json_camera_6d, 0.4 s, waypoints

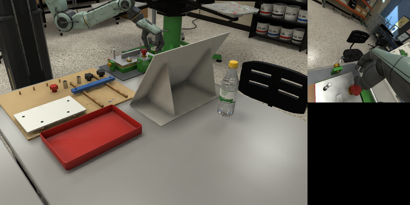R -9 -287 1465, -1 86 51, 99 7 -9, 23, tips 18 41 146, 31 83 150, 8 83 149, -13 48 79. Base. Camera 1502, 1 -86 -51
{"arm": {"position": [-0.009, -0.287, 1.465], "rotation": [0.116, -0.501, 0.858, 0.993, 0.070, -0.093], "gripper": 0.023, "thumb": [0.018, 0.041, 0.146], "index": [0.031, 0.083, 0.150], "middle": [0.008, 0.083, 0.149], "ring": [-0.013, 0.048, 0.079]}, "base": [0.000, 0.000, 0.000]}

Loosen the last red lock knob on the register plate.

{"arm": {"position": [-0.035, -0.283, 1.461], "rotation": [0.118, -0.502, 0.857, 0.993, 0.073, -0.094], "gripper": 0.037, "thumb": [0.022, 0.026, 0.150], "index": [0.031, 0.082, 0.150], "middle": [0.008, 0.082, 0.149], "ring": [-0.013, 0.048, 0.079]}, "base": [0.000, 0.000, 0.000]}
